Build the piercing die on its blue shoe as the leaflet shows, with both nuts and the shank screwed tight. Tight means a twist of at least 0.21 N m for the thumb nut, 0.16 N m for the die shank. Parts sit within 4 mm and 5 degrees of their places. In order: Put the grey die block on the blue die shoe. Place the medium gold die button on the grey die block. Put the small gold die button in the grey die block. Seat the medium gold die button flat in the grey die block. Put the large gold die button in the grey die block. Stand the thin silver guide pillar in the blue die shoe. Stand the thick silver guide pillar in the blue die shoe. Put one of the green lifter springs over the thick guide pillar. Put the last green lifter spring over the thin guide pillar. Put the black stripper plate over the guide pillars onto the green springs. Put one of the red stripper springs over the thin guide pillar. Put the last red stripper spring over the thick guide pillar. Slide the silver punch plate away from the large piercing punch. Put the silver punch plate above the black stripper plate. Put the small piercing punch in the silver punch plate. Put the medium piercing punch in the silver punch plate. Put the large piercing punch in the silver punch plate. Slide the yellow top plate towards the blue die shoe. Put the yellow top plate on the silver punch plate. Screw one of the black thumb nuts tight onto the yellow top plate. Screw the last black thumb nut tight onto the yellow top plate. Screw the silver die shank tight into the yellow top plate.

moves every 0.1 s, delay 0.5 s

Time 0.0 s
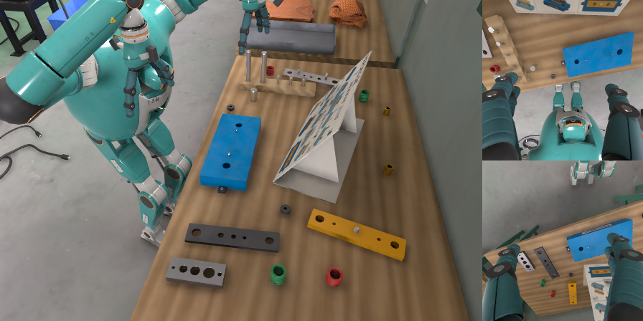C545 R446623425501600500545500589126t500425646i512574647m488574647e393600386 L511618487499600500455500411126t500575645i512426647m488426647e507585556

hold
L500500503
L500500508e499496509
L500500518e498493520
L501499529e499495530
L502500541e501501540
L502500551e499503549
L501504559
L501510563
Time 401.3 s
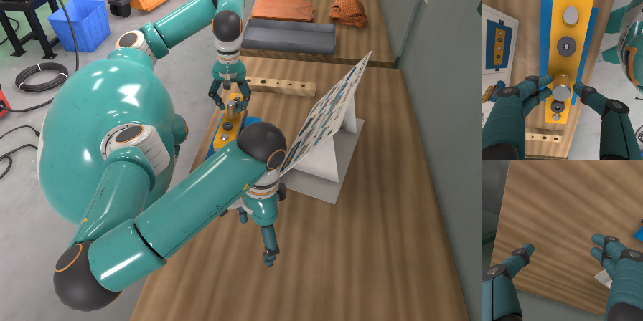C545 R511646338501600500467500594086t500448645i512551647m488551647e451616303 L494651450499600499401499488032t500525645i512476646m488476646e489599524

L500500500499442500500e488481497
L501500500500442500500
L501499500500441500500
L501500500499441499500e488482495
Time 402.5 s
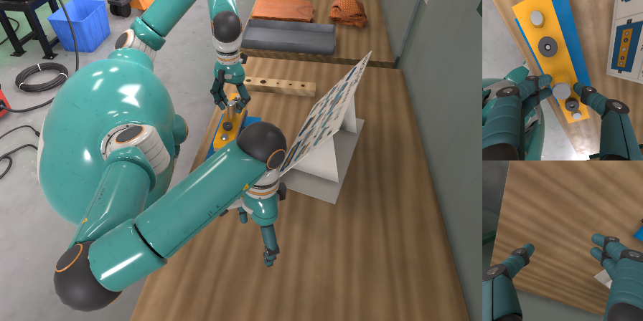C545 R511646338501600500466500594086t500448645i512551647m488551647e451616303 L495651449501600501593500463032t500525645i512476646m488476646e474576519

hold
L500501501500503500500t500497500i500503500m500503500e505505504
L501501501500504501500t500495500i500504500m500505500e508509506
L501501501499503501500i500504500e507509506
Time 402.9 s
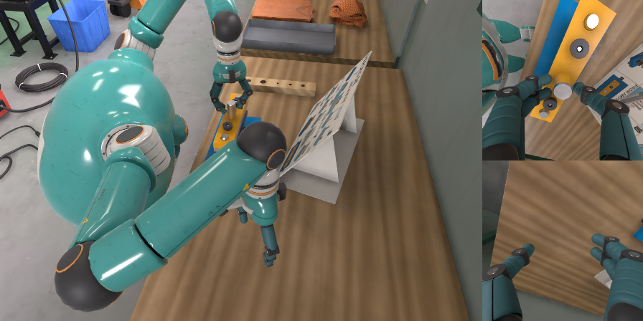C545 R511646338501600500467500594086t500448645i512551647m488551647e451616303 L495651450500600501597499524032t500525645i512476646m488476646e471572517

L501501501t500495500i500504500m500505500e506508506
L500500501500501500500t500495500i500504500m500505500e505507505
L500500500500503501500t500495500i500504500e506507504
L500500500500507501500t500501500i500505500m500499500e508510504
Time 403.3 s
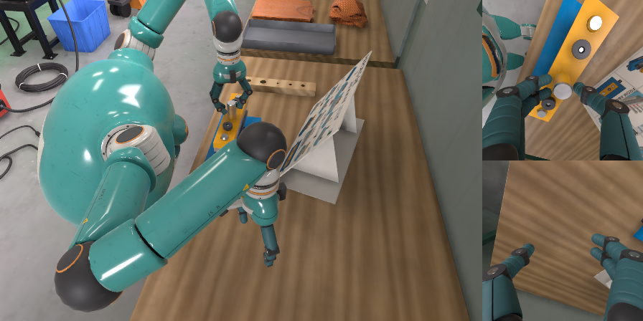C545 R511646338501600500467500594086t500448645i512551647m488551647e451616303 L495651450500600501597499525031t500525645i512477646m488476646e472573517

L500500500500514500500t500493498i500504499m500504499
L500501500500530500500t500481491i500513494m500514494
L500500499500546500500t500469484i500522490m500524490
L500500499501553500500t500467481i500524488m500526488
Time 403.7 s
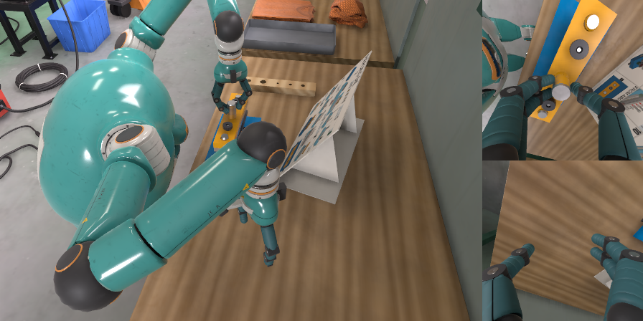C545 R511646338501600500467500594086t500448645i512551647m488551647e451616303 L495651450500600500598500522021t500519646i512481646m488481647e474576520

L499500499501554500500i500523489
L499500500500554500500t500469482e509514502
L499499500500554500500
L499499500501554500500
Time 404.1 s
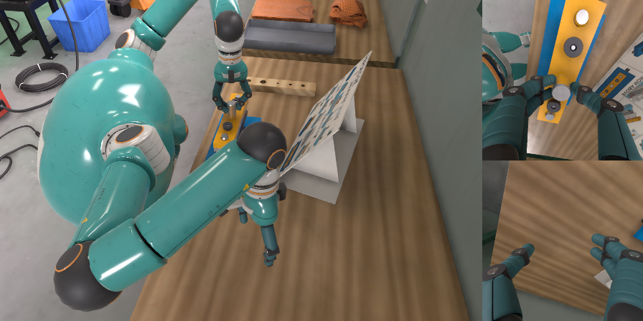C545 R511646338501600500466500594086t500448645i512551647m488551647e451616303 L495651450499600500600501497018t500518646i512483647m488482646e478581521

L499499501501554500500
L499499501500555500500e506512502
L499499501500555500500e503507502
L499499502501554500500
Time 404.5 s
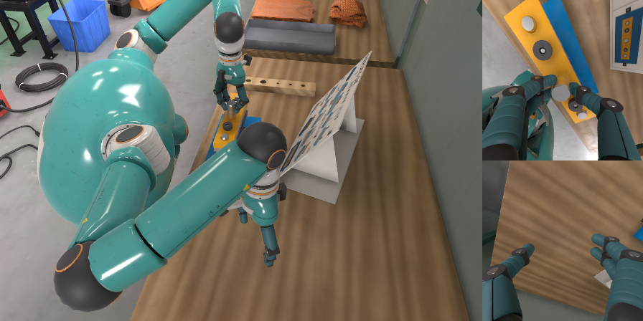C545 R511646338501600500467500594086t500448645i512551647m488551647e451616303 L495652450499600501560501420016t500517645i512484646m488483646e484590523

L499499502501554500500
L500499502500554500500e507516503
L500499502500551500500
L501499502500532499500
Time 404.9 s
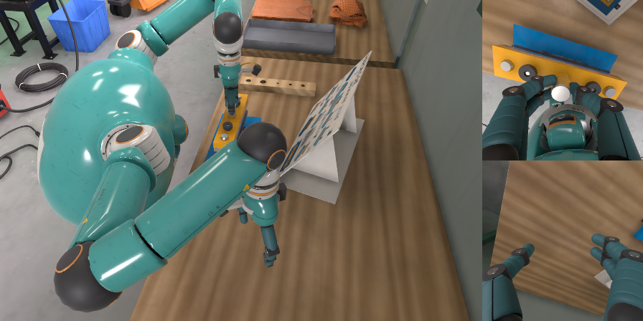C545 R511646338501600500466500594086t500448645i512551647m488551647e451616303 L495652449500600501482501402016t500517645i512484646m488483646e487595523

L501499501500512500500
hold
Li500525489m500522490
Lt500476488i500519492m500517493
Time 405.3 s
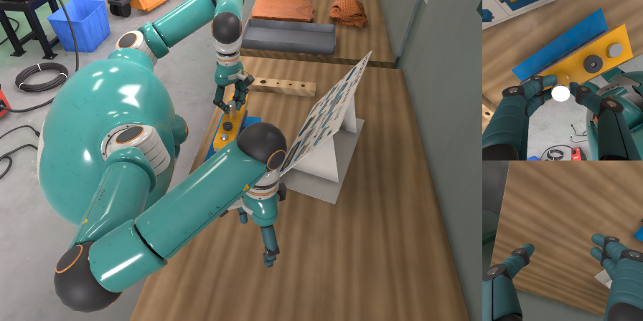C545 R511646338501600500467500594086t500448645i512551647m488551647e451616303 L495652450501600500417500444016t500517645i512484646m488484646e490602523

L501498500t500491497i500507498m500506498
L501497500t500501500i500499500m500499500
Lt500502500i500498500m500498500
L501498500500501499500t500503500i500497500m500496500
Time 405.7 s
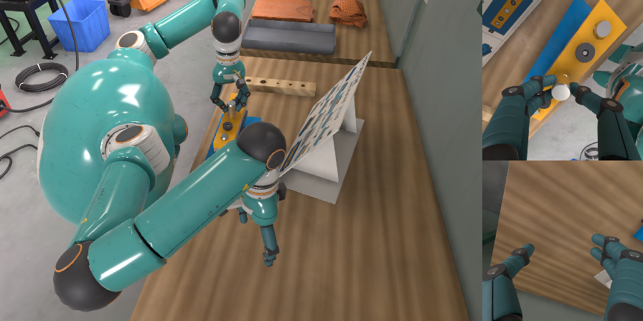C545 R511646338501600500466500594086t500448645i512551647m488551647e451616303 L494652450500600500408500460016t500517645i512483646m488485646e491603524

Lt500503500i500496500m500496500
L500499500t500512499i500488500m500487500
L500496500t500517499i500485500m500483500
L500490500t500514500
L500481501t500507500
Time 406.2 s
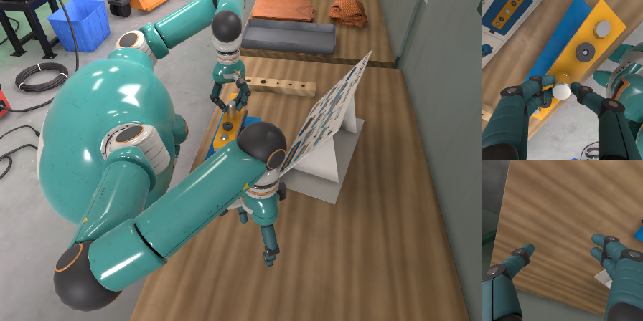C545 R511646338501600500467500594086t500448645i512551647m488551647e451616303 L495651450501600500408501461021t500520646i512481646m488482646e491603524

L501474503500499500500e493486501
L504474510500497500500e490486507
L508479518500494500500i500499500
L512488528500490501500
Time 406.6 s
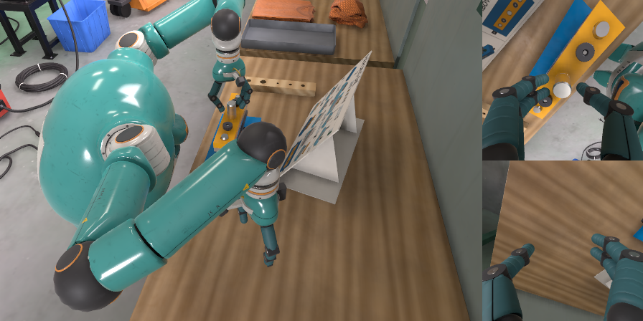C545 R511646338501600500467500594086t500448645i512551647m488551647e451616303 L495649450501600500408501461050t500535645i512468646m488468646e490602523

L515495537500488501500
L519499547500485500500
L521500553500483500500
L522500555501482500500e473500534
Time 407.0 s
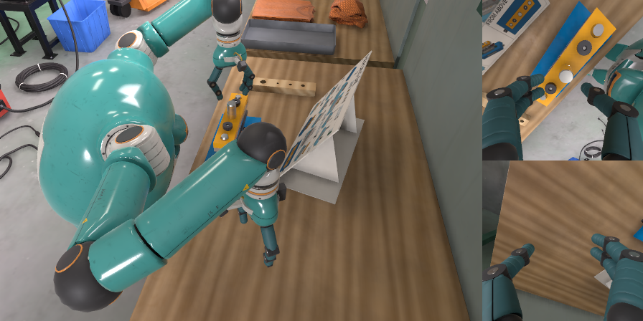C545 R511646338501600500466500594086t500448645i512551647m488551647e451616303 L496638454501600500410501457055t500537645i512465646m488464646e486597526

L523500555501482500500e471495529
L523499556500482500500e474500526
L523501556500482500500
L522504553500482500500
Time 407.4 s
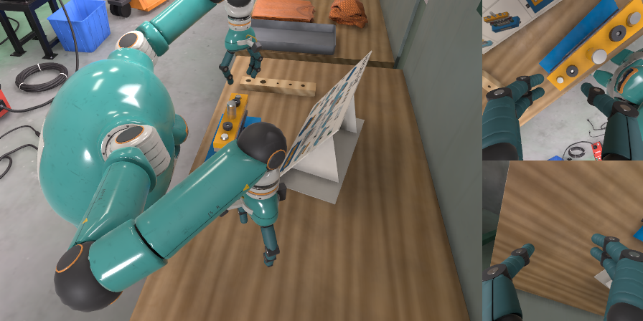C545 R511646338501600500467500594086t500448645i512551647m488551647e451616303 L503637470501600500419500441055t500537645i512464646m488464646e482599537

L520507549500484500500
L516514541501487500500
L513521532501489500500
L509519521500493500500
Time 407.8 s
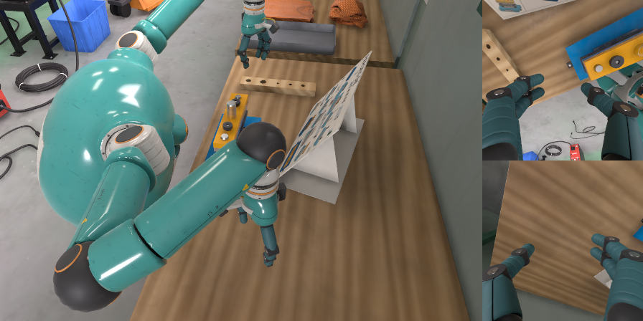C545 R511646338501600500467500594086t500448645i512551647m488551647e451616303 L514637498500600499441500419055t500537645i512464646m488464646e468600552

L505512513500496499500
L502506506
hold
hold
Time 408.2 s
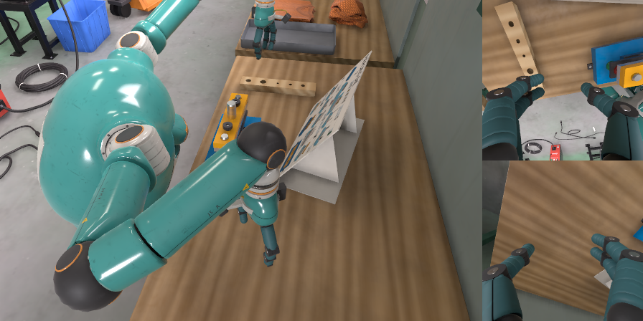C545 R511646338501600500467500594086t500448645i512551647m488551647e451616303 L521642514499600499457499410055t500537645i512464646m488464646e465604557

hold
hold
hold
hold
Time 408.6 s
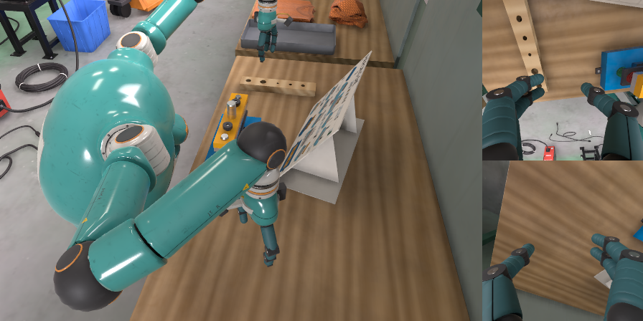C545 R511646338501600500467500594086t500448645i512551647m488551647e451616303 L523647519500600499462499407055t500537645i512464646m488464646e463607560

hold
hold
hold
hold
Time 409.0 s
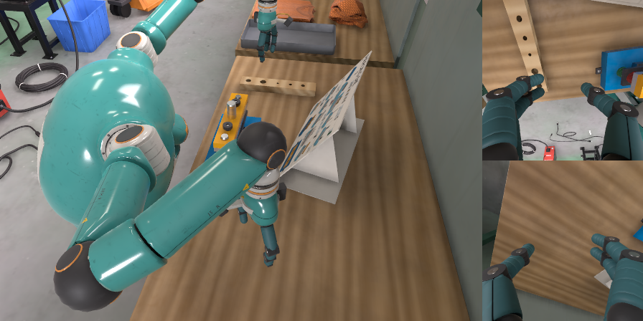C545 R511646338501600500467500594086t500448645i512551647m488551647e451616303 L523647519500600499462500407055t500537645i512464646m488464646e463607560

hold
hold
hold
hold
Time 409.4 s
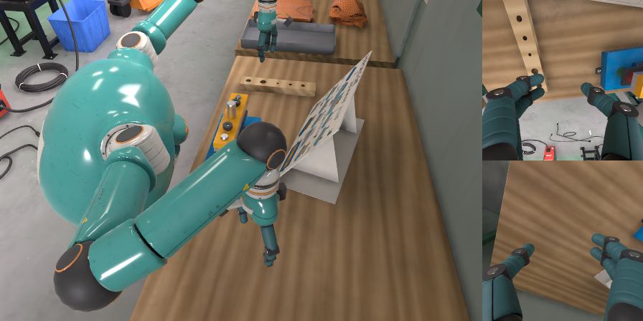C545 R511646338501600500466500594086t500448645i512551647m488551647e451616303 L523647519500600499462500407055t500537645i512464646m488464646e463607560

done
